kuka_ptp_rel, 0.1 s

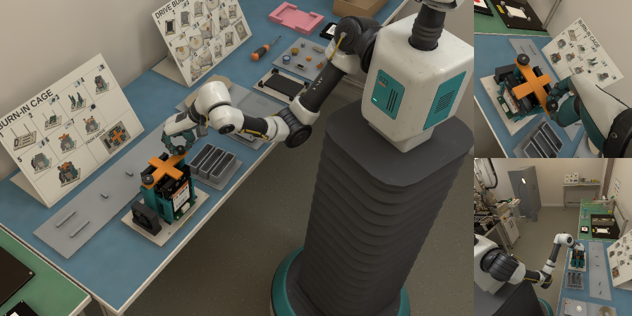R joints 23 8 108 -16 -101 33, 492 -332 1056, 0 0 -100, 76 -65 0, 16, tips 3 29 122, 25 56 124, 4 65 126, -10 43 56, -22 42 51. Torso joints 454. Base. Camera 934 600 2154, -38 -55 -74, -83 56 1

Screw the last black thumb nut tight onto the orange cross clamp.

GRIP(1.5)
